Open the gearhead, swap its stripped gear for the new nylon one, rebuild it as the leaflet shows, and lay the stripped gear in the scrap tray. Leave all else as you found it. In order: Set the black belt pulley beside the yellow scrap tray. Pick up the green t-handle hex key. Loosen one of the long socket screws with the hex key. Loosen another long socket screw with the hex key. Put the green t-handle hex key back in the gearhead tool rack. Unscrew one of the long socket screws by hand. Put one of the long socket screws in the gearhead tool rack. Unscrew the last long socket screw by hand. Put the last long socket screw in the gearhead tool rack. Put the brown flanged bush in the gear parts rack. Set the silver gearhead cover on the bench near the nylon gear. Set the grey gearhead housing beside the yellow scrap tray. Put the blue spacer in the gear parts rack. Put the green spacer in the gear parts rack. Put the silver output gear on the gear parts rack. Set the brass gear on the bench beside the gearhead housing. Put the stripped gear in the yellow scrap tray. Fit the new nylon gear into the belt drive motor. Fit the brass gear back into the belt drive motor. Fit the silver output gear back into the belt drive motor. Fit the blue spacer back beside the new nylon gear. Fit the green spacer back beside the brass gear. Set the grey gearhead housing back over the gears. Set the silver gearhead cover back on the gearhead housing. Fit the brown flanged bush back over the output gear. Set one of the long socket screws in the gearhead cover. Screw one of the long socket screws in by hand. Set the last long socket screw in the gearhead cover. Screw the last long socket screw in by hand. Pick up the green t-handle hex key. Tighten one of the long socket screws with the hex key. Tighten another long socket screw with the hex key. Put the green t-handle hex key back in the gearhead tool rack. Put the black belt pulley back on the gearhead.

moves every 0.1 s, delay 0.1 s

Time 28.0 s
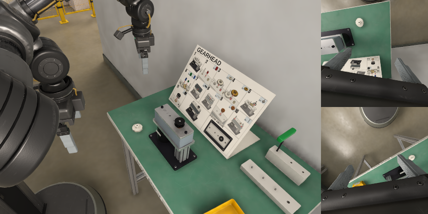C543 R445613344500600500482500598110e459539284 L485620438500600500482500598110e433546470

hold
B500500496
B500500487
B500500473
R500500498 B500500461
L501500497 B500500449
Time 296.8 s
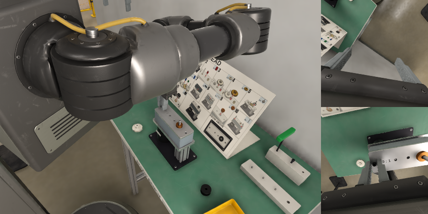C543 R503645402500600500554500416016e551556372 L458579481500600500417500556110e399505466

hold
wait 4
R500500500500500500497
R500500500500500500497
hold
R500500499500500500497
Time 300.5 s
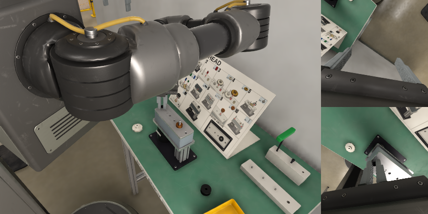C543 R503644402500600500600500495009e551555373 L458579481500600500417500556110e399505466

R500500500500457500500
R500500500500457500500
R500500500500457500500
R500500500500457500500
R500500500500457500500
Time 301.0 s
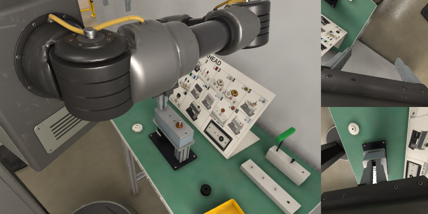C543 R503644402500600500577500564009e551553373 L458579481500600500417500556110e399505466

R500500500500457500500
R500500500500456500500
R500500500500457500500
R500500500500457500500
R500500500500457500500
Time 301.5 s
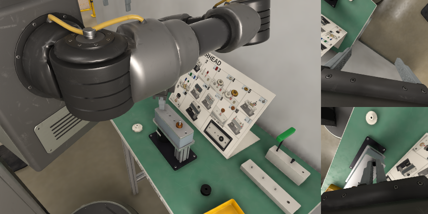C543 R503644402500600500513500599009e551551374 L458579481500600500417500556110e399505466

R500500500500456500500
R500500500500456500500
R500500500500466500500
R500500500500482500500
hold
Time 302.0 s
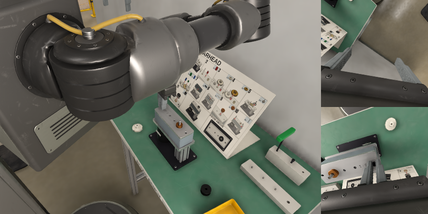C543 R503644402500600500448500586009e550550374 L458579481500600500417500556110e399505466

hold
hold
R500500500500500500500
R500499500
hold
R500498500
R500500500
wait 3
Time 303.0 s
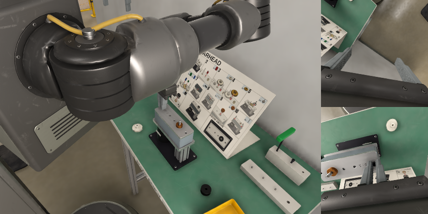C543 R503644402500600500447500585009e550550374 L458579481500600500417500556110e399505466

hold
hold
hold
hold
hold
hold
hold
hold
hold
hold
hold
hold
hold
R500500500500500500507
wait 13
R500500500500507500500
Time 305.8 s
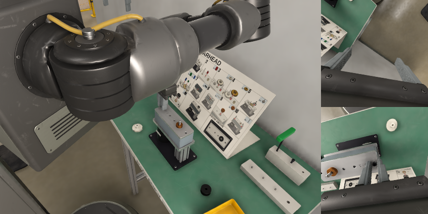C543 R503644402500600500447500585016e550550374 L458579481500600500417500556110e399505466

R500500500500519500500
R500500500500529500500
R499500499500533500500
R499500499500534500500
R500500499500534500500
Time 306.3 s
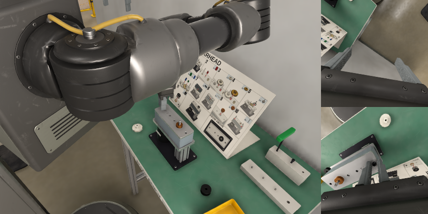C543 R503644402500600500478500598016e551551374 L458579481500600500417500556110e399505466

R500500500500534500500
R500499500500533500500
R499500500500533500500
R499500500500533500500
R500500500500533500500
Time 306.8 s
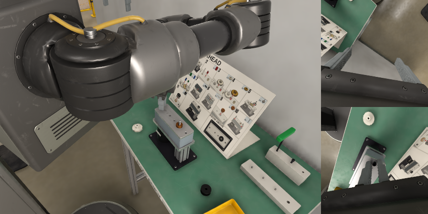C543 R503644402500600500535500594016e551553373 L458579481500600500417500556110e399505466

R500499500500533500500
R501500500500534500500
R500500500500534500500
R500500500500534500500
R500500500500533500500
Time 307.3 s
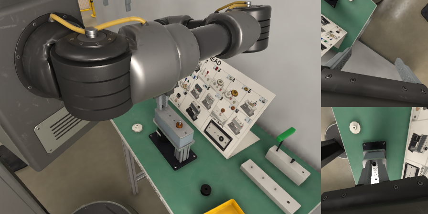C543 R503644402500600500581500559016e551555372 L458579481500600500417500556110e399505466

R500500499500533499500
R500500500500534499500
R500500500500534500500
R500500500500533500500
R500500499500533500500
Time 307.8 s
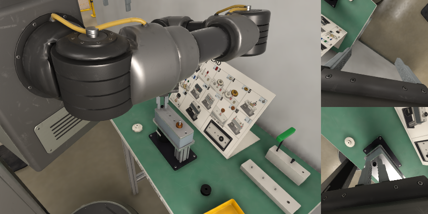C543 R503644402500600500600500504016e551557372 L458579481500600500417500556110e399505466

R500500500500533500500
R500500500500533500500
R500500500500534500500
R500500500500534500500
R500500500500533500500
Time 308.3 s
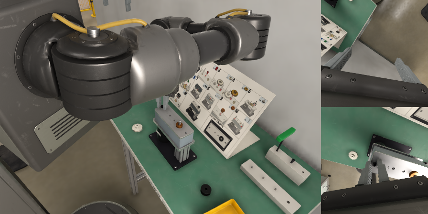C543 R503644402500600500586500449016e551560371 L458579481500600500417500556110e399505466

R500500500500533500500
R500500500500526500500
R500500499500514500500
hold
R499499500
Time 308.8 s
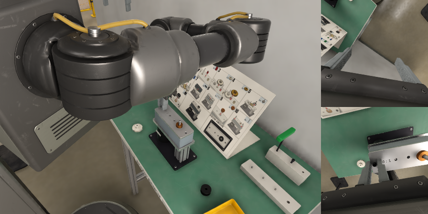C543 R503644402500600500554500416016e552561371 L458579481500600500417500556110e399505466

hold
hold
hold
hold
R500500500500500500497
R500500500500501500497
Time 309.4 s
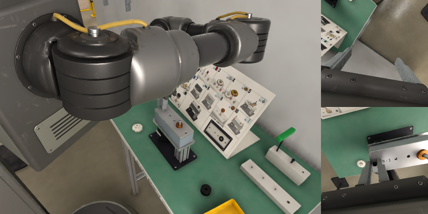C543 R503644402500600500554500416016e551561371 L458579481500600500417500556110e399505466

R500500500500501500497
hold
R499500500500499500497
hold
R499500500500500500500
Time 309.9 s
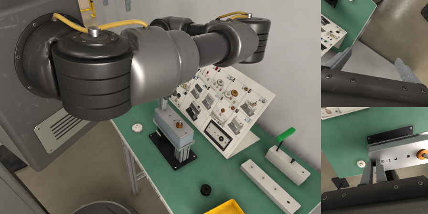C543 R503644402500600500553500415009e551561371 L458579481500600500417500556110e399505466

hold
hold
R500500500
hold
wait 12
R500500500500491500500
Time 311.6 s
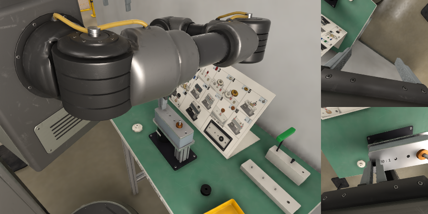C543 R503644402500600500553500415009e551561371 L458579481500600500417500556110e399505466

R500500500500475500500
R500500500500462500500
R500500500500458500500
R500500500500457500500
R500500500500457500500
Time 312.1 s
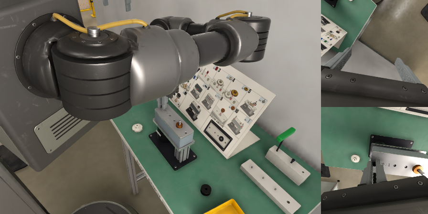C543 R503644402500600500584500446009e551560371 L458579481500600500417500556110e399505466

R500500500500457500500
R500500500500457500500
R500500500500457500500
R500500500500456500500
R500500500500457500500
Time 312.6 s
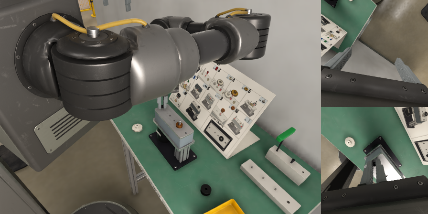C543 R503644402500600500598500517009e551559372 L458579481500600500417500556110e399505466

R500500500500457500500
R500500500500457500500
R500500500500456500500
R500500500500456500500
R500500500500457500500
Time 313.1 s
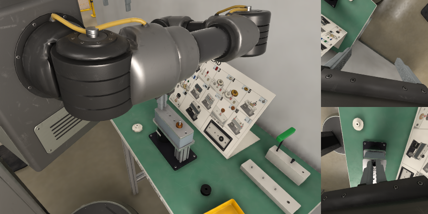C543 R503644402500600500560500580009e551557372 L458579481500600500417500556110e399505466

R500500500500458500500
R500500500500457500500
R500500500500457500500
R500500500500456500500
R500500500500457500500
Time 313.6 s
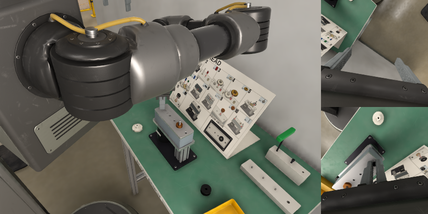C543 R503644402500600500490500600009e551556372 L458579481500600500417500556110e399505466

R500500500500465500500
R500500500500482500500
hold
hold
hold
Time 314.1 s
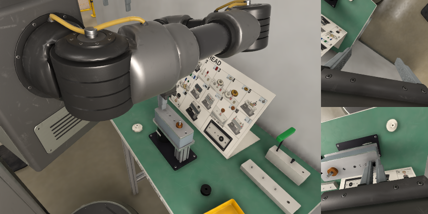C543 R503644402500600500447500585009e551555373 L458579481500600500417500556110e399505466

R500500500500500500500
hold
R500499500e499494502
Re499492502
R500500500e500500500
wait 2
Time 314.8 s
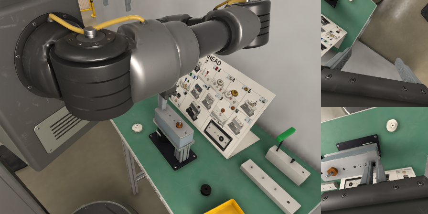C543 R503644402500600500447500585009e551553373 L458579481500600500417500556110e399505466

hold
hold
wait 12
R500500500500500500507
hold
hold
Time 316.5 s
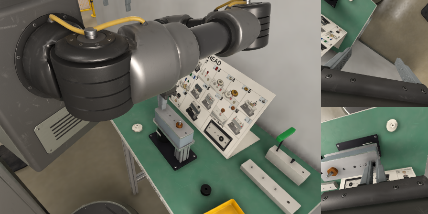C543 R503644402500600500447500585014e551554373 L458579481500600500417500556110e399505466

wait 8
R500500500500503500500
R500500500500514500500
R500500500500526500500
R500500500500532500500
R500500500500533500500
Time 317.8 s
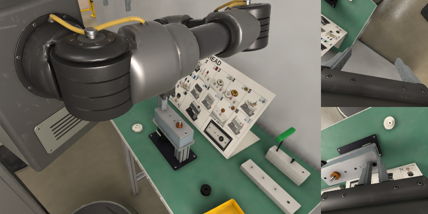C543 R503644402500600500463500593016e551555373 L458579481500600500417500556110e399505466

R500500499500534500500
R500500499500533500500
R500500500500534500500
R500499500500534500500
R500499500500534500500
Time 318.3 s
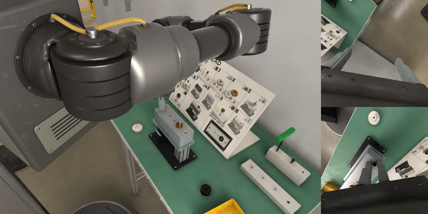C543 R503644402500600500519500598016e551557372 L458579481500600500417500556110e399505466

R500500500500533500500
R500500500500533500500
R499500500500533500500
R499500500500534500500
R500500500500534499500
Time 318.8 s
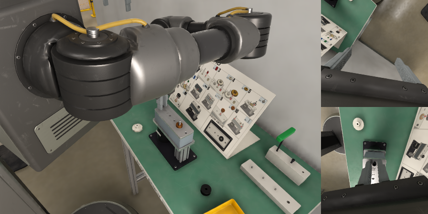C543 R503644402500600500570500571016e552559371 L458579481500600500417500556110e399505466

R500500500500534499500
R500500500500533500500
R500500500500533500500
R500500500500533500500
R500500500500533500500
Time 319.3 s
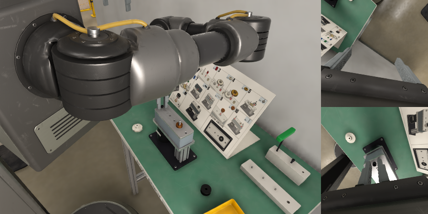C543 R503644402500600500598500521016e551560371 L458579481500600500417500556110e399505466

R500500500500533500500
R500500500500533500500
R499500499500533500500
R500500499500534500500
R500500499500534500500
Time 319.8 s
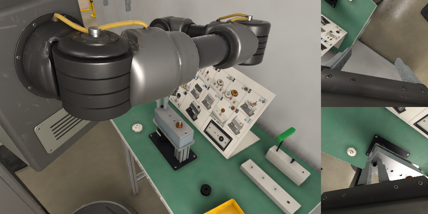C543 R503644402500600500593500464016e551562370 L458579481500600500417500556110e399505466

R500500500500533499500
R499500500500533499500
R499499500500530500500
R500499500500519500500
R500500500500508500500
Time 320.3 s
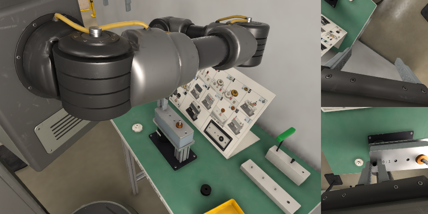C543 R503644402500600500559500419016e551563371 L458579481500600500417500556110e399505466

hold
R500500500
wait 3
R501500500500500500497
R501500500500500500497
hold
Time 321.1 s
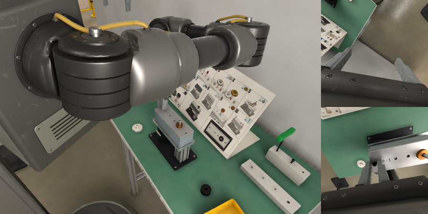C543 R503644402500600500554500416016e551563371 L458579481500600500417500556110e399505466

R499500500500500500497
hold
R499500499500500500497
hold
hold
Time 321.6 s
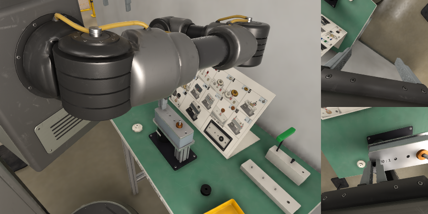C543 R503644402500600500553500415009e551563371 L458579481500600500417500556110e399505466

R500500500
hold
hold
hold
hold
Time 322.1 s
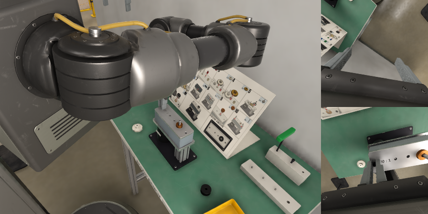C543 R503644402500600500553500415009e551563371 L458579481500600500417500556110e399505466

hold
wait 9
R500500500500496500500
R500500500500482500500
R500500500500467500500
R500500500500458500500
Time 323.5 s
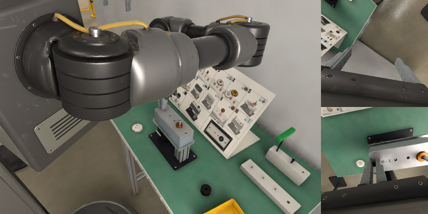C543 R503644402500600500561500421009e551563371 L458579481500600500417500556110e399505466

R500500500500457500500
R500500500500457500500
R500500500500457500500
R500500500500457500500
R500500500500457500500
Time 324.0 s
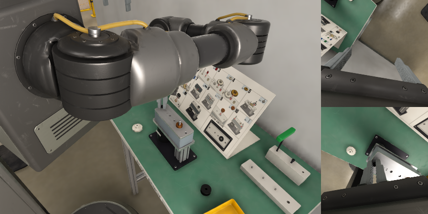C543 R503644402500600500598500482009e551562371 L458579481500600500417500556110e399505466

R500500500500457500500
R500500499500456500500
R500500499500457500500
R500500500500457500500
R499500500500457500500
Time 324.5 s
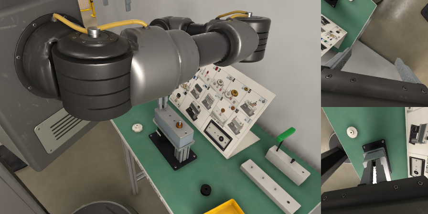C543 R503644402500600500585500553009e551560371 L458579481500600500417500556110e399505466

R499500500500456500500
R500500499500457500500
R500500499500457500500
R500500499500457500500
R500500500500457500500
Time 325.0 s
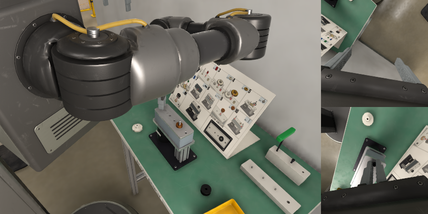C543 R503644402500600501526499597009e552559371 L458579481500600500417500556110e399505466

R500499500499457500500
R500499500500456500500
R500500500500461500500
R500500499500475500500
hold
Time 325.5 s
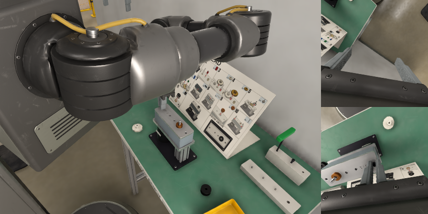C543 R503644402500600500454500589009e551557372 L458579481500600500417500556110e399505466

R500500500
hold
R500500500500500500500
hold
R500499500
Re499493502
R500498500
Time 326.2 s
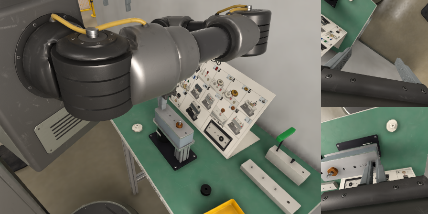C543 R503644402500600500446500584009e551557372 L458579481500600500417500556110e399505466

R499498500
Re499494502
R500499499
R500498500e500491502
Re499493502
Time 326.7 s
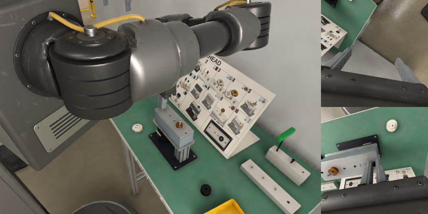C543 R503643402500600500446500584009e551554373 L458579481500600500417500556110e399505466

R499498500
Re499492502
hold
R500499500
hold
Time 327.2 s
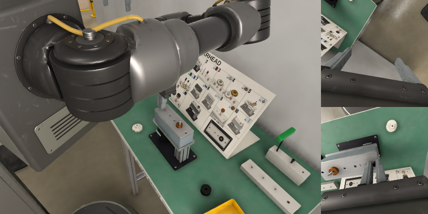C543 R503643402500600500446500584009e551550374 L458579481500600500417500556110e399505466

hold
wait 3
R500499500
R500495500e499490502
R500490499e499482503
R500486499e498478502
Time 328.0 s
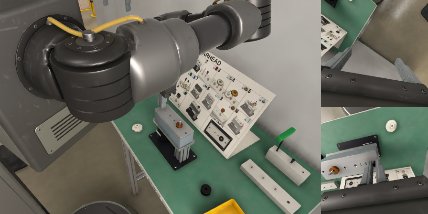C543 R503642402500600500446500584009e550549374 L458579481500600500417500556110e399505466

R500483500e498479501
R500484499
R500483500
R501483500
R501484500
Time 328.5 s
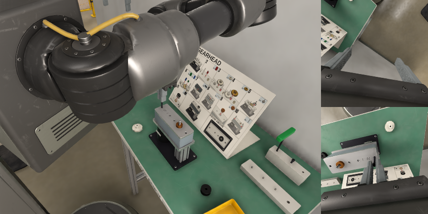C543 R503634402500600500446500584009e550540374 L458579481500600500417500556110e399505466

R500481501e498478499
R501478500e497470498
R505478498500502500500e501472493
R511481494500504500500
R521489490500507500500
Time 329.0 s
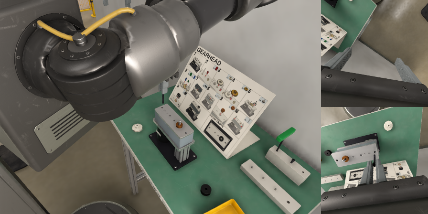C543 R504624401500600500448500585009e550529372 L458579481500600500417500556110e399505466

R530496486500511500500
R540501483500515500500
R546503480500517500500
R549504478499518500500
R550503477499519500500e523503453
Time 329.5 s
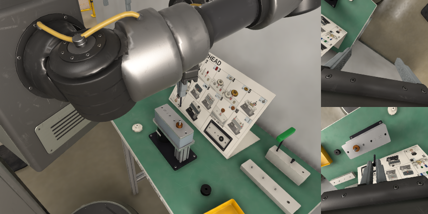C543 R522623393500600500468500595009e560528357 L458579481500600500417500556110e399505466

R549502477500518500500e519501454
R548501477500518499500
R550501478500519499500
R550503479500519500500
R551504479500519500500
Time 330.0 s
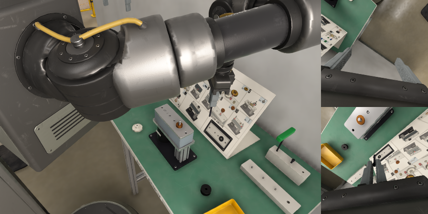C543 R547624382500600500500500600009e570529334 L458579481500600500417500556110e399505466

R551504479500519500500
R550503479500518499500
R550503479500518499500e503503473
R549503479500519499500
R549503480500519499500
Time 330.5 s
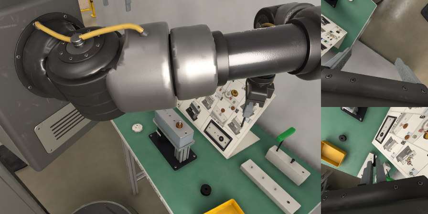C543 R572626371499600500532500595009e573533316 L458579481500600500417500556110e399505466

R550504480500519499500
R550503479500518500500
R551502478500519500500
R551501477500519499500
R550501477499519499500
